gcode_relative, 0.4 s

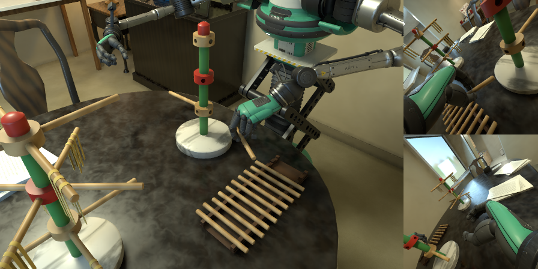R 637 -249 219, -11 96 -27, 99 11 1, 30, tips 15 24 124, 24 69 126, 6 69 125, -10 40 67, -21 39 59. L 533 246 128, 20 -9 -98, -89 40 -22, 7, tips 15 -36 124, 23 -58 125, 6 -57 125, -10 -42 57, -22 -42 51. Base. Camera 1019 674 627, -50 -61 -61, -78 63 0

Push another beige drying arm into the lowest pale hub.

T1 G91 G1 X0.0 Y0.0 Z0.0 A0.0 B0.0 C0.0 S29.9
T2 G91 G1 X42.1 Y-42.3 Z8.0 A0.5 B1.1 C-16.8 S0.0
